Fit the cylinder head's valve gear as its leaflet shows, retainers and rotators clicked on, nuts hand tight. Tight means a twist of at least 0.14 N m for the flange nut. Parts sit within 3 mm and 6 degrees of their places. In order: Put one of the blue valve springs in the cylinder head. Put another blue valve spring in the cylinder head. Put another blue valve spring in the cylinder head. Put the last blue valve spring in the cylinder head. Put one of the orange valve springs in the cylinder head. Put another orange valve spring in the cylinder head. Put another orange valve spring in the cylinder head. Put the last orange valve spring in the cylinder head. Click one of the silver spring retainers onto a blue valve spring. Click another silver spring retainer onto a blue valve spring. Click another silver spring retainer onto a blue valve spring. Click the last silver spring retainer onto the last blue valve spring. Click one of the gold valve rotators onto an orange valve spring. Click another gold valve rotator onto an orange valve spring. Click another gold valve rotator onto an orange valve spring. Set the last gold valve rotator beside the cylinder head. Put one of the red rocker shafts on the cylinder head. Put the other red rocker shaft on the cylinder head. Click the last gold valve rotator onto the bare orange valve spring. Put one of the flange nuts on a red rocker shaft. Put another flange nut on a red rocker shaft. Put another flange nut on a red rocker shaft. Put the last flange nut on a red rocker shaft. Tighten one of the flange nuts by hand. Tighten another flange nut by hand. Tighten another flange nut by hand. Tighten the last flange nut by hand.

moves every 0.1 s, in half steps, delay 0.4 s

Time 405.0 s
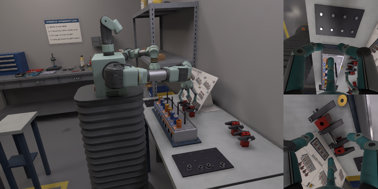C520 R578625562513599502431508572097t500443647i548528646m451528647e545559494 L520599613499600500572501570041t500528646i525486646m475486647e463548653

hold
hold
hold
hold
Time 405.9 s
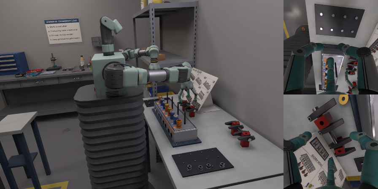C520 R578625562514599503431508572101t500441647i550529646m449529647e545560493 L520599613499600500572501570041t500528646i525486646m475486647e463548653

R497524497m504498500
Rt500502500i495497500m504498500
Ri495497500m499500500
Rm499500500
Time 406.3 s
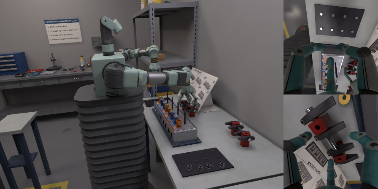C520 R578636562514599502431508572096t500445647i549528646m451528647e543567495 L520599613499600500572501570041t500528646i525486646m475486647e463548653

Rt500504500i496497500
Rt500505500i496497500
Rt500500501i496498500
Rt500499500i496498500
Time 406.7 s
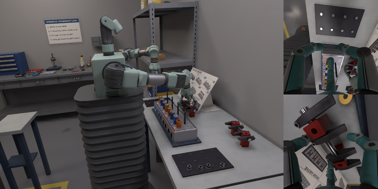C520 R578638562514599502431508572089t500448647i543525646m452528647e543568495 L520599613499600500572501570041t500528646i525486646m475486647e463548653

Ri496498500
R497498497i496498500
Ri496498500
Ri496498500
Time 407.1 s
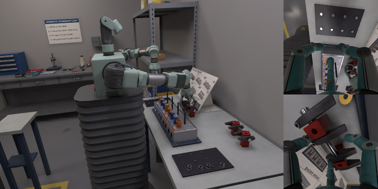C520 R578638562514599502431508572085t500449647i539522646m452528647e543568495 L520599613499600500572501570041t500528646i525486646m475486647e463548653

Ri496498500
Ri496498500
Ri496497500
Ri496497500
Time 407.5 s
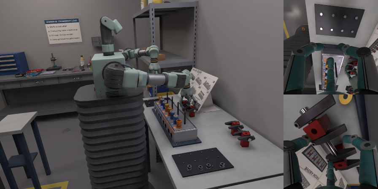C520 R578638562514599502431508572082t500448647i534520647m452528647e543568495 L520599613499600500572501570041t500528646i525486646m475486647e463548653

Ri496498500
Ri496498500
Ri496498500
Ri496498500
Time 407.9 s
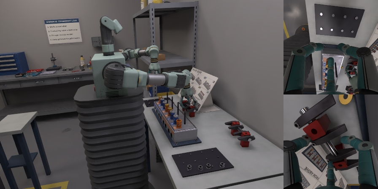C520 R578639562514599502431508572079t500448647i530517647m452528647e543568495 L520599613499600500572501570041t500528646i525486646m475486647e463548653

Ri496498500
Ri496498500
Ri496498500
Ri496497500
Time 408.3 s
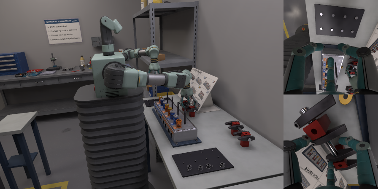C520 R578639562514599502431508572075t500448647i525514647m452528647e543568495 L520599613499600500572501570041t500528646i525486646m475486647e463548653

Ri496497500
Ri496497500
Ri496498500
Ri495498500
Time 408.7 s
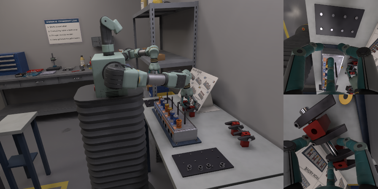C520 R578639562514599502431508572072t500448647i520512647m452528647e543568495 L520599613499600500572501570041t500528646i525486646m475486647e463548653

Ri495498500
Ri495497500
Ri495497500
Rt500505500i494496497m506496500
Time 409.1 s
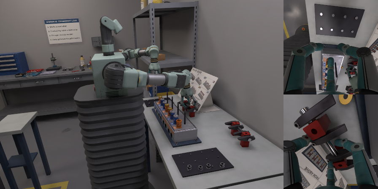C520 R578639562514599502431508572068t500448647i516509647m452528647e543568495 L520599613499600500572501570041t500528646i525486646m475486647e463548653

Rt500517498i482490488m521488498
Rt500528494i472484476m534480491
Rt500531492i469482472m538478488
Ri470482474m536478489
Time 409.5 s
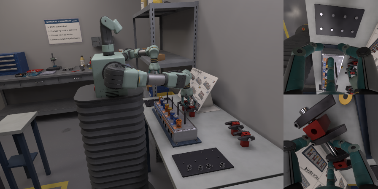C520 R578639562514599502431508572061t500450647i511507647m454527647e543568495 L520599613499600500572501570041t500528646i525486646m475486647e463548653

Rt500529493
Rm535477489
hold
R496492498
R496488498
R496484498
R496472498
R496458498
R494434500500502500500
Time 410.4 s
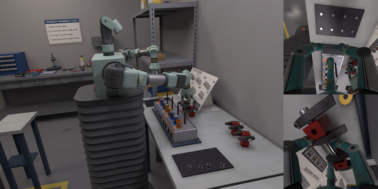C520 R578639562514599503431508572059t500452646i510506646m456527646e543568495 L520599613499600500572501570041t500528646i525486646m475486647e463548653

R490406498
R486386496
R481376493500502500500
R474376493500504500500
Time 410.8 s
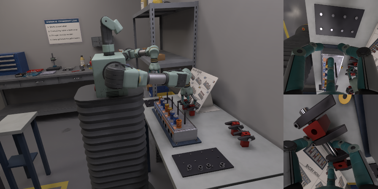C520 R578634562514599502431508572059t500452646i510507646m456527646e544565494 L521599613499600500572501570041t500528646i525486646m475486647e463548653

R471374493
R458378491500504500500
R439386486500504500500
R414408481501504502500
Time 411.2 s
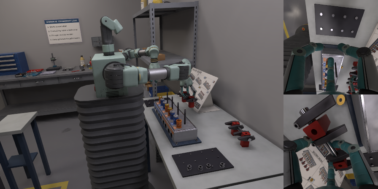C520 R575614562514599502432508573059t500452646i510507646m456527646e546552492 L521599613499600500572501570041t500528646i525486646m475486647e463547653

R398434476501504502500i471483475m535476488
R390462475500504500500
R389482476500504500500e504504492
R402494480e502510499
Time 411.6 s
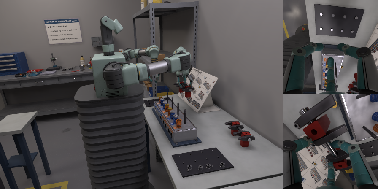C520 R566595560514599502434508575059t500452646i510506646m456527646e547539488 L521599613499600500572501570041t500528646i525486646m475486647e463548653

R423496483500502503500
R453496487
R475494492
hold
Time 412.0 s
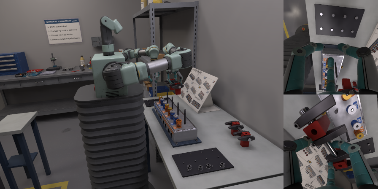C520 R547591556514599502436508576059t500452646i510507646m456527646e548537485 L520599613499600500572501570041t500528646i525486646m475486647e463548653

hold
hold
hold
R497492497
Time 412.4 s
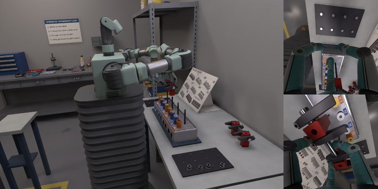C520 R541592555514599501436508577059t500452646i510507646m456527646e548538485 L520599613499600500572501570041t500528646i525486646m475486647e463548653

R499496496501500502500
R500498494500500503500
R500500494
R500500497
R499502498i471483476m534475488
R497504497
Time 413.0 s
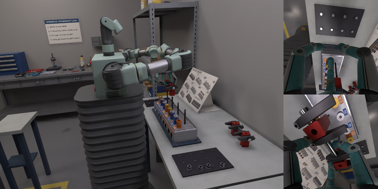C520 R541592555513599501436507577059t500452646i510507646m456527646e548538484 L520599613499600500572501570041t500528646i525486646m475486647e463548653

R497506497
R496506495
R499506496
R499502496
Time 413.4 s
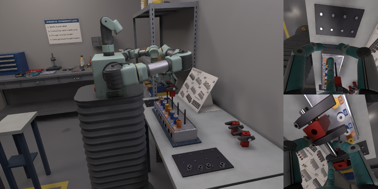C520 R542594555512599501436507577059t500452646i510507646m456527646e548540484 L521599613499600500572501570041t500528646i525486646m475486647e463548653

R499498496
hold
hold
hold
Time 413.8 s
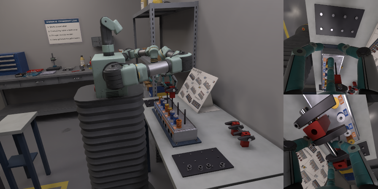C520 R542597555512599501436507576059t500452646i510507646m456527646e549541484 L520599613499600500572501570041t500528646i525486646m475486647e463548653

Ri472483477
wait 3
R498506494
R498522494
R499540496
R499548498
R500552497
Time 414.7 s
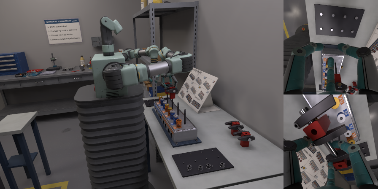C520 R542597554512599501436507576059t500452646i510506646m456527646e549542484 L520599613499600500572501570041t500528646i525486646m475486647e463548653

R499552496
R499550496
R499546496
R500534497
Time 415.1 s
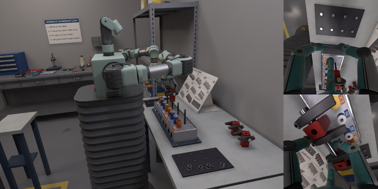C520 R542605554512599501436507576059t500452646i510506646m456527646e549548484 L520599613499600500572501570041t500528646i525486646m475486647e463548653

R500526497t500521495i478487484m527481493
R499512496t500507499i492495496m509493499
R499504496t500499500i501500500m499500500
Rt500498500i502501500m498501500
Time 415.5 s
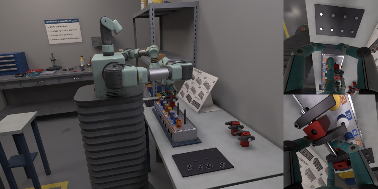C520 R542615554512599501436507576059t500452646i510507646m456528646e549555484 L520599613499600500572501570041t500528646i525486646m475486647e463548653

Rt500497500i502501499m498501500
Rt500496500i503501499m497501500
Rt500488500i519510499m489504500
R496498498t500487501i530516500m485506500
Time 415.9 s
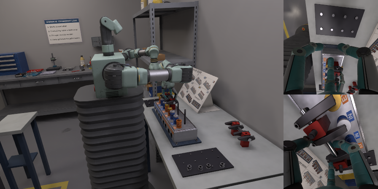C520 R542618554512599501436507577064t500450646i513508647m454530646e549556484 L520599613500600500572501570041t500528646i525486646m475486647e463548653

R496498498t500492500i532518500m490504500
Rt500500501i522513500m498500500
Rt500505500m504497500
R496498498m506496500
Ri502501500m506496500
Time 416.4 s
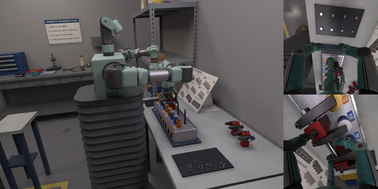C520 R542618554512599501436507577097t500438647i534519647m442534647e549556484 L520599613499600500572501570041t500528646i525486646m475486647e463548653

Rm506497500
hold
Rm502499500
R499498498
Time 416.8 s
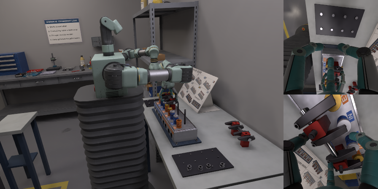C520 R542618554512599501436507577104t500442647i549529647m445532647e549557484 L520599613499600500572501570041t500528646i525486646m475486647e463548653

R499486498
R496466498
R499436493
R507408486
R530408467502502499500
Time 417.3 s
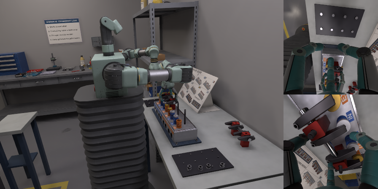C520 R542618554512599501436507577100t500442647i550529647m450530646e549556484 L520599613499600500572501570041t500528646i525486646m475486647e463548653

R558432441502504499500
R580466417500506500500
R591486403499506498500
R591498400499506498500
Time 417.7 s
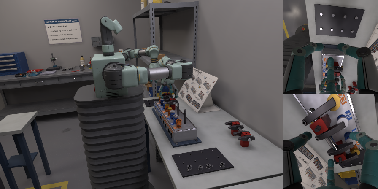C520 R543607553512599501436507577100t500442647i550529647m450530646e550547482 L520599613499600500572501570041t500528646i525486646m475486647e463548653

R588502403500506497500
R585508405500506497500
R585512408500506497500
R587518408499506498500
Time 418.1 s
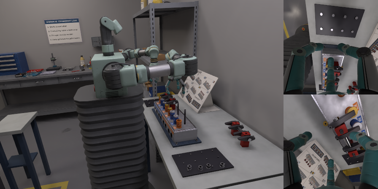C520 R557601539513599501439507579100t500442647i550529647m450530646e553543465 L520599613499600500572501570041t500528646i525486646m475486647e463548653

R589520407499506498500
R589522404500506497500i501500500
R586524404500506497500
R584526404500506497500
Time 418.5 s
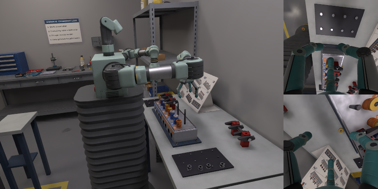C520 R573603523514599501442508581100t500442647i550529647m450530646e553545451 L520599613500600500572501570041t500528646i525486646m475486647e463548653

R581526403500506497500
R582524405500506497500
R585524405500506497500
R585528408500506497500t500499500m499500500
